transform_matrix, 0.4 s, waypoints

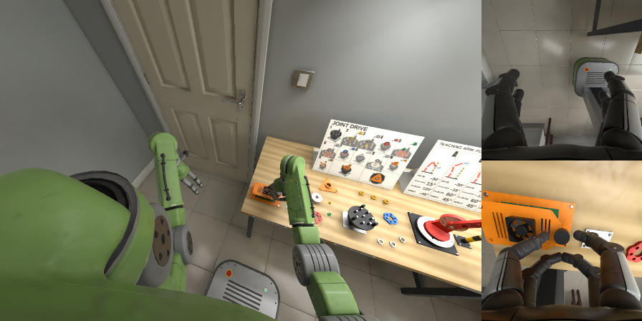R 503 -28 60, 0 1 -100, 18 -98 -1, 36, tips 19 -26 147, 18 26 147, -18 5 139, -18 -6 140. L 355 394 166, 0 0 -100, 0 -100 0, 126, tips 18 74 147, 18 -74 147, -18 -74 147, -18 74 147. Base. Camera 103 28 795, 58 22 -79, 35 -94 0
right matrix: 0.983 0.183 -0.002 0.503 0.183 -0.983 0.006 -0.028 -0.001 -0.007 -1.000 0.060; gripper: 0.036; thumb: 0.019 -0.026 0.147; index: 0.018 0.026 0.147; middle: -0.018 0.005 0.139; ring: -0.018 -0.006 0.140
left matrix: 1.000 -0.001 -0.002 0.355 -0.001 -1.000 0.000 0.394 -0.002 0.000 -1.000 0.166; gripper: 0.126; thumb: 0.018 0.074 0.147; index: 0.018 -0.074 0.147; middle: -0.018 -0.074 0.147; ring: -0.018 0.074 0.147
base: 0.000 0.000 0.000

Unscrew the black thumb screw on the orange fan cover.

right matrix: 0.904 -0.428 -0.001 0.504 -0.428 -0.904 0.005 -0.018 -0.003 -0.004 -1.000 0.059; gripper: 0.037; thumb: 0.019 -0.027 0.147; middle: -0.018 -0.010 0.131; ring: -0.018 0.009 0.131
left matrix: 1.000 -0.001 -0.002 0.355 -0.001 -1.000 -0.001 0.394 -0.002 0.001 -1.000 0.166
